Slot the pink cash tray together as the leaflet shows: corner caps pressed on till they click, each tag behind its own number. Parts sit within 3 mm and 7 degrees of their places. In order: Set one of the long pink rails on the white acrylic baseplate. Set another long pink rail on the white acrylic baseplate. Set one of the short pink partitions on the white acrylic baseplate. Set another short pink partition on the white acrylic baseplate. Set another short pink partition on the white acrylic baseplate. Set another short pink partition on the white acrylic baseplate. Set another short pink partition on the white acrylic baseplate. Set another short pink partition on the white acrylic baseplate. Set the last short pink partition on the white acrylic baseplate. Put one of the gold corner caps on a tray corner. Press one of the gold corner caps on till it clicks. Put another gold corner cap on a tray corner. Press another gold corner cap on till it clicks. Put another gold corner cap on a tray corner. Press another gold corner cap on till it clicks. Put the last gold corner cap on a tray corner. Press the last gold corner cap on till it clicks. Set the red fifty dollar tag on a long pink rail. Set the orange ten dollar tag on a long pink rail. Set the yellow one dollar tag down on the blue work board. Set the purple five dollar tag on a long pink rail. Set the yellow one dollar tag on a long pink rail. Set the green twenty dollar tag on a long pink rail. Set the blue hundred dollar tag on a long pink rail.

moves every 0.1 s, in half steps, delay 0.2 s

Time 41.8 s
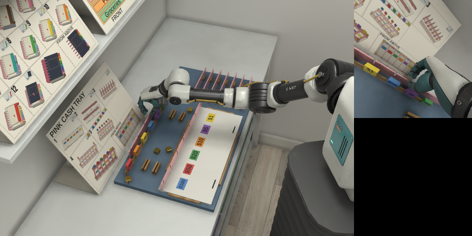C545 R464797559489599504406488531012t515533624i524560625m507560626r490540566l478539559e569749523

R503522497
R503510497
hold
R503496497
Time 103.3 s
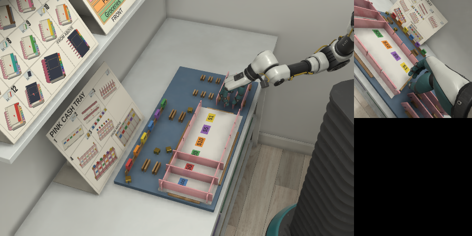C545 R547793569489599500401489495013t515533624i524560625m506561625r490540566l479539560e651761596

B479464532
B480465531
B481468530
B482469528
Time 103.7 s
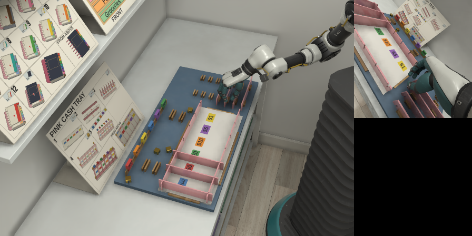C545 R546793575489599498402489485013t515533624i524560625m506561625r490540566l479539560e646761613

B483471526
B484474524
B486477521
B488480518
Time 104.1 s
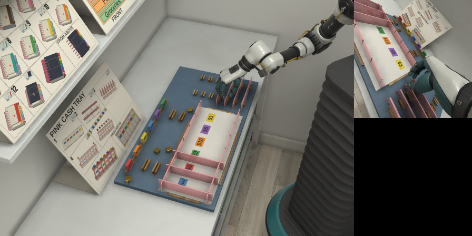C545 R544793579490599497403489477013t515533624i524560625m506561625r490540566l479539560e641761626

B490483515
B492486512
B494490510
B496494507
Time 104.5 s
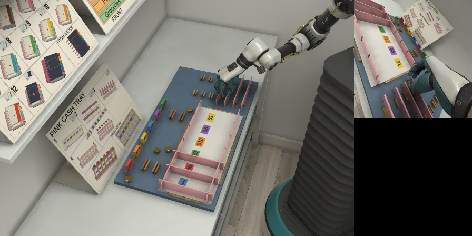C545 R543793582490599497405489471013t515533624i524560625m506561625r490540566l479539560e637761634

B498497503
hold
hold
hold
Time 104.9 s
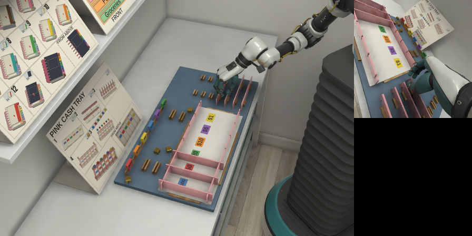C545 R543793583490599497405489470013t515533624i524560625m506561625r490540566l479539560e635761637

hold
R500498508500508500500
R501498521500516500500
R502496531500526500500
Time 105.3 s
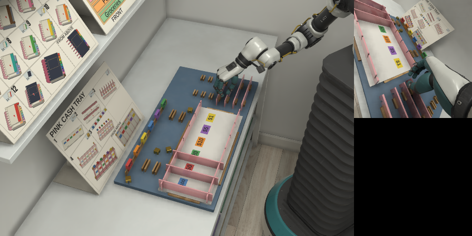C545 R542793583490599497405489470013t515533624i524560625m506561625r490540566l479539560e635761637

R502498540500532500500
R502498545500536500500
R502498548501538499500
R502498548501538499500
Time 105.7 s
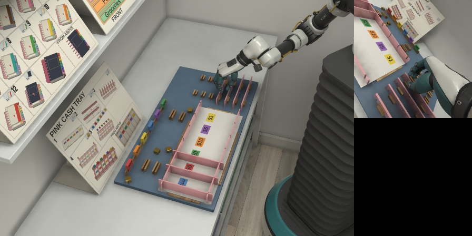C545 R542793589489599498401489487013t515533624i524560625m506561625r490540566l479539560e636759641

R500500547500538500500
R502506545500536500500
R502512542503534500500
R501522530503526500500
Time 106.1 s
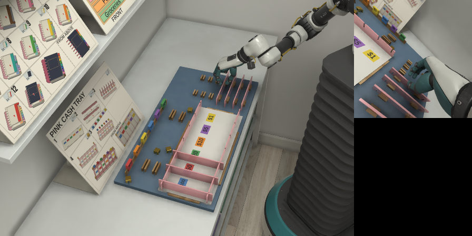C545 R543794602490599501402490518013t515533624i524560625m506561625r490540566l479539560e636756645

R501526516500514500500
R501518504500506500500
hold
R500498497
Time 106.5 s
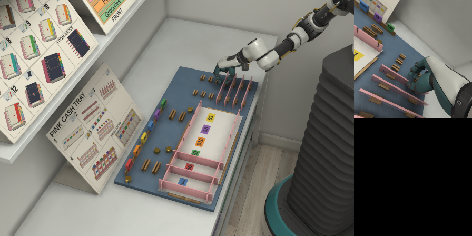C545 R543799608490599503406490533013t515533624i524560625m506561625r490540566l479539560e637757644

hold
R500500497
R500510497
R500520497
R500526497501502499500
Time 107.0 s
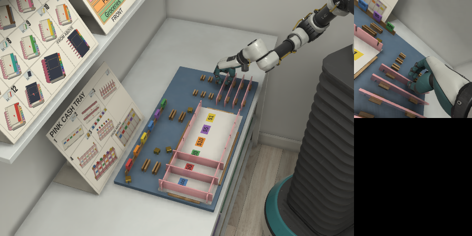C545 R543799608490599503406490534013t515533624i524560625m506561625r490540566l479539560e638757643

R500524497
R500514497
hold
hold
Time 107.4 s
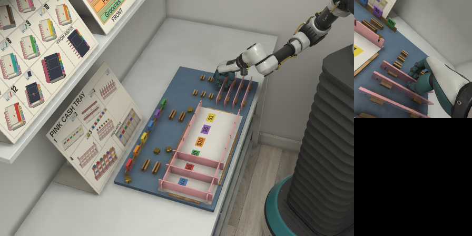C545 R543804608491600504407490534013t515533624i524560625m506561625r490540566l479539560e640760639

Rt500505500i500496500m500495500
hold
Ri500495500m500495500
Rt500504500i500495500m500495500
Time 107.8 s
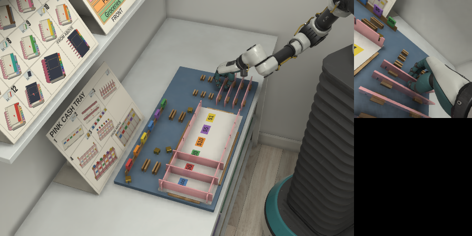C545 R543805608491600504407490534008t515535624i524558625m506558625r490540566l479539560e640760639

Rt500504500i500495500m500495500
Rt501501500i500499500m500499500
Rt501506498i499498499m499497498r500500499l500500499
Rt502512495i498495497m499495496r500500497l500500497
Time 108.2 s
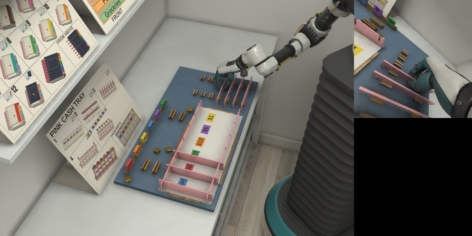C545 R543805608491600504407490534001t515538625i524554626m507554626r490540566l479539560e640760639

Rt502515494i498493497m499493496l501500497
Rr500500497
Rm500492497r500500497l501501497
hold
Rt501514495m500492496r500500497l500500498
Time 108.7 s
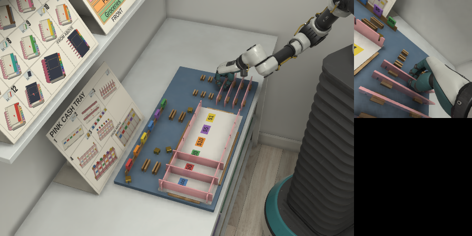C545 R543805608491600504407490534000t515539624i523554625m506554625r490540563l479539557e640760639

Rr500501497l500500498
hold
hold
R499496499r500501498l500501498
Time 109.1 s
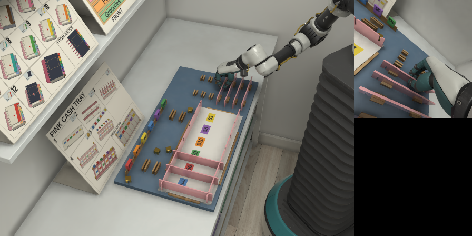C545 R543805608491600504407490534000t515539624i523553625m507553625r490541559l479540553e640760639

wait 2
Rr499501499l500501499
hold
R500486497
R500464497
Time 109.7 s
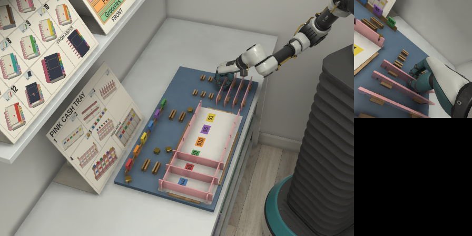C545 R543805608491600504407490534000t515539624i523553625m507553625r490542556l478541551e640760639

R499438493500498500500
R496418484500492500500
R492418466500484500500
R486436444500474500500
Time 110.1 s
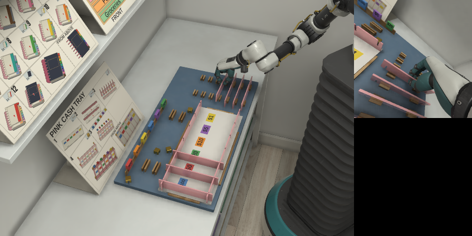C545 R543800608491600504407490534000t515539624i523553625m507553625r490542556l478542551e637757643

R481460430500466500500
R479480426500462500500
R481492425500462500500
R479498426500464500500
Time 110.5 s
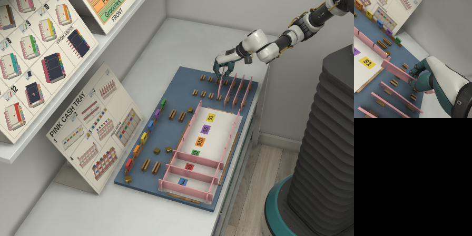C545 R540785598490599502402490517000t515539624i523553625m507553625r490542556l478542551e631757642

R481498427500464500500
R481498427500462500500
R481496427500462500500
R481496427499462501500
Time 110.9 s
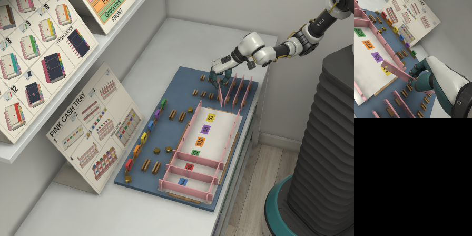C545 R535785582490600499401490489000t515539624i523553625m507553625r490542556l478542551e628765627

R481496427499464501500
R482498429500464500500
R481498427500462500500
R481498427499464501500
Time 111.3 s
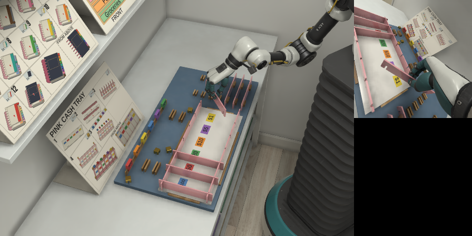C545 R532785569491600497407490465000t515539624i523553625m507553625r490542556l478542551e623768613

R482496429499464501500
R482496429500464500500
R482496429500462500500
R482496429499462501500
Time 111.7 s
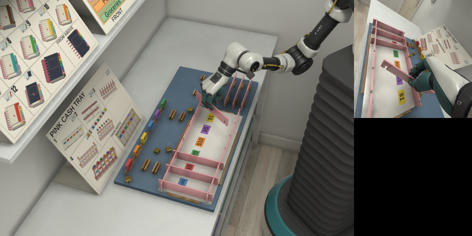C545 R527785551492599494422490439000t515539624i523553625m507553625r490542556l478542551e616767600

R482496429499464501500
R482498426500464500500
R482504429500464500500
R483512433499466501500
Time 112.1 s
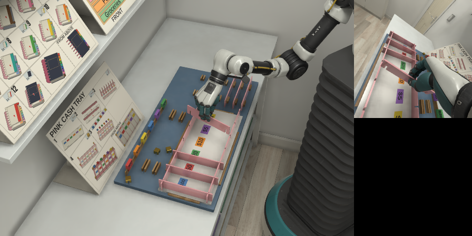C545 R522785536494599492441490420000t515539624i523553625m507553625r490542556l478542551e608763588

R487522446499472501500
R494530467500482500500
R500526486
R502510496499498501500
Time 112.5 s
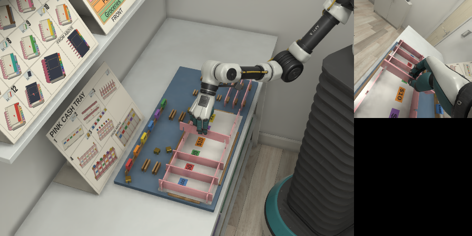C545 R518788522496599491463490408000t515539624i523553625m507553625r490542556l478542551e600756577

hold
R503496500
hold
hold
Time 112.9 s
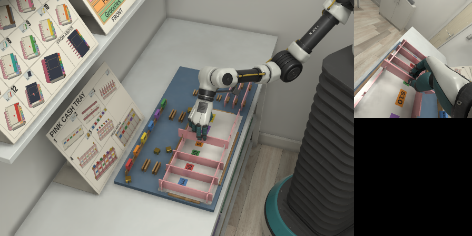C545 R518792520496599490467490406000t515539624i523553625m507553625r490542556l478542551e599755575

hold
R506496500
hold
hold
hold
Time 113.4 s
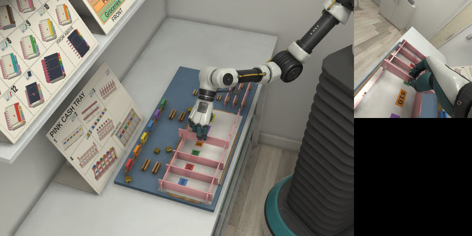C545 R518792520496599490466490406000t515539624i523553625m507553625r490542556l478542551e599755576

hold
Rt500514495i499495498
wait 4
R504496502503498500500
R506498500
R504500499503498500500
R504504499
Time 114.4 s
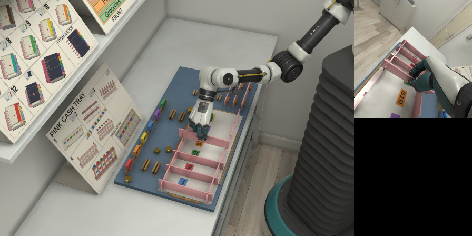C545 R518792520496600491467490406000t515539624i524554625m507553625r490542556l478542551e599755575

R503506500
R503508500
R503508500
R503506500
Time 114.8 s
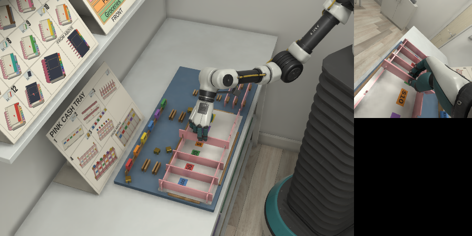C545 R518794520497600492468491406000t515539624i524554625m507553625r490542556l478542551e599755575

R503506500
R503508500
R503508500
R504508499
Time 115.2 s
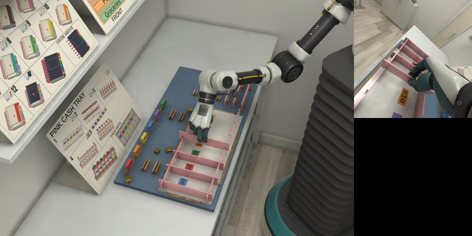C545 R518796520496600492468491406000t515539624i524554625m507553625r490542556l478542551e600755575

R504506499
R503506500
R501506499
R501508499
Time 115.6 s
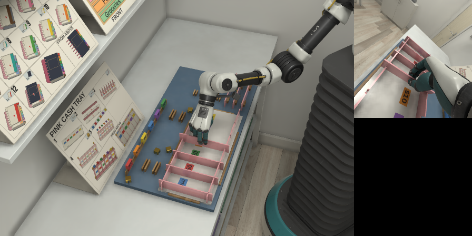C545 R519798520497600492468491406000t515539624i524554625m507553625r490542556l478542551e600755575

R503508500
R503506500
R503506500
R503508500
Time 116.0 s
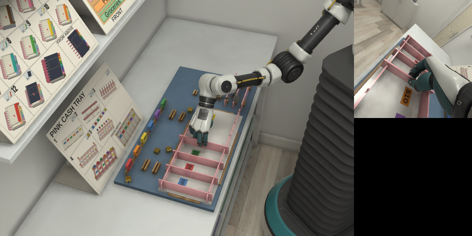C545 R518800520497600492468492406000t515539624i524554625m507553625r490542556l478542551e600755575

R503508500
R503506500
hold
hold
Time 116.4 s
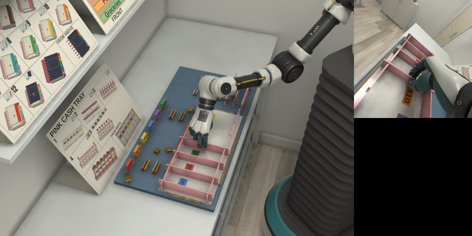C545 R519803520497600492468491406000t515539624i524554625m507553625r490542556l478542551e600755575

hold
Rt500508497i500497499m499495497
Rt500501500i500499500m500499500
Rt500498500i500502500m500502500
Rt500496500i500504500m500504500
Rt500496500i500505500m500505500
Ri500504500m500505500
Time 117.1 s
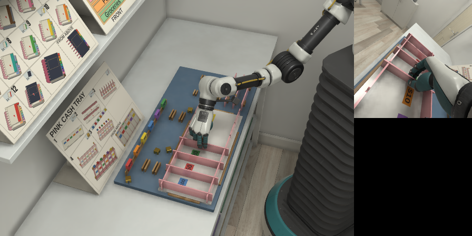C545 R518803520496600492468491406001t515538624i524554625m507554625r490542556l478542551e600755575

Ri500503500r500498503l500499501
Rr500498506l501498505
R501486499t500499500l500499504
R501466499l501499506
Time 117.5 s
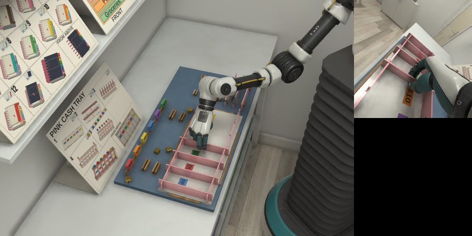C545 R518804520497600492468491406010t515534624i524559625m507560625r490542556l478542551e600755575

R506444506500504500500r500500502
R514430523500512500500r500500502l501499504
R522436543500522500500r500500502l500500502
R528460559500532500500r500500502
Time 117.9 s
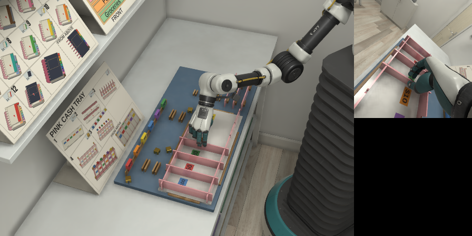C545 R519798521496600492467491406012t515533624i524561625m507561625r490540562l479539558e600756575

R529484566500536500500r500500502
R529494569500536500500
R529496566500536500500
R529498566500538500500
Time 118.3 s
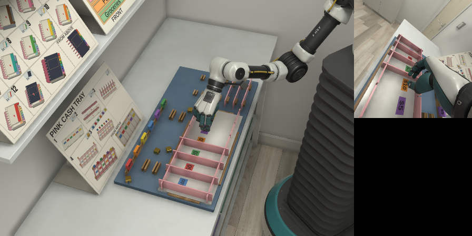C545 R523789532494600493448491415012t515533624i524561625m507561625r490540565l478539560e608763585

R531498567500538500500
R529498569500536500500
R531498567500536500500
R529498569500538500500
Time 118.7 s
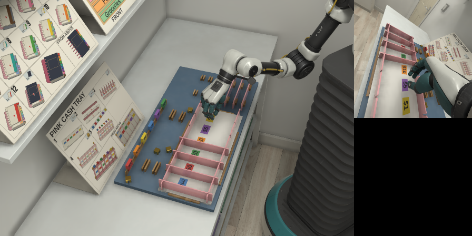C545 R529789547492600494426490433012t515533624i524561625m507561625r490540566l478539560e619768597

R529498566500538500500
R528498564501536501500
R529498566501536501500
R528498567500538500500
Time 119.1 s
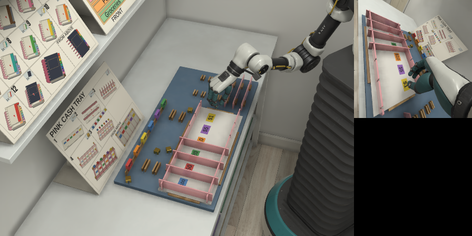C545 R535789562491599496411490456012t515533624i524561625m507561625r490540566l478539560e628770610

R528498567501538499500
R528498567501538499500
R527498566500536500500
R527498566500536500500
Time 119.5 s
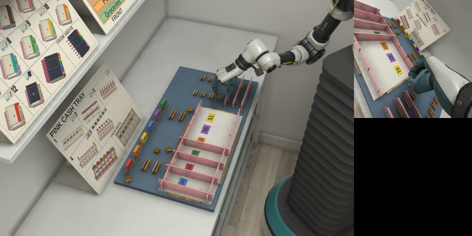C545 R540789575490599498403489479012t515533624i524561625m507561625r490540566l478539560e635768622

R528498567501538501500
R528500564501538501500
R527508563500536500500
R524526557501532499500
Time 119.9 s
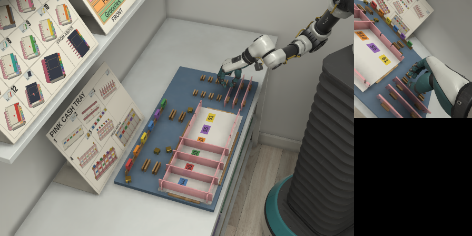C545 R547789592489599501401489510012t515533624i524561625m507561625r490540566l478539560e640763635

R519540543501524499500
R509544519500514500500
R501534501
R499516496
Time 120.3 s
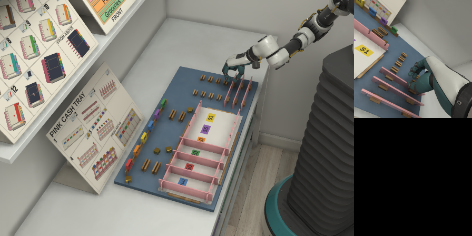C545 R552794605490599503406489532012t515533624i524561625m507561625r490540566l478539560e644757644

hold
hold
hold
hold
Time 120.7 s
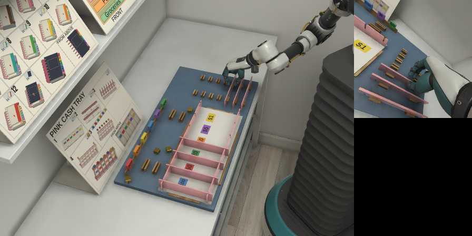C545 R552799605490599503407489534012t515533624i524561625m507561625r490540566l478539560e646759642

hold
R499498496
hold
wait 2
R496510496
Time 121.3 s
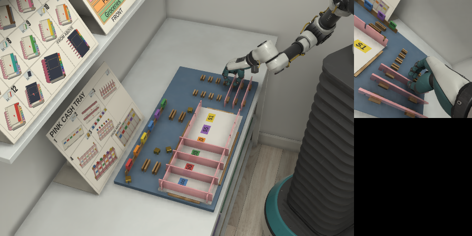C545 R552799605490599504407489534012t515533624i524561625m507561625r490540566l478539560e646759641

R494524494501498499500
R496528496
R499524496
R500512497
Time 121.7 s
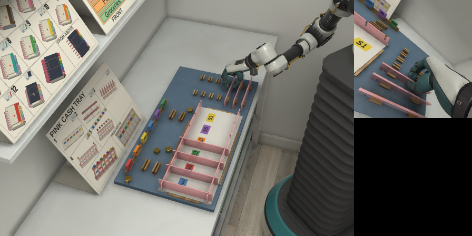C545 R551802605490599504406490533012t515533624i524561625m507561625r490540566l478539560e647761639

hold
hold
R500498497t500504500i500495500m500495500
hold
Rt500504500i500495500m500495500
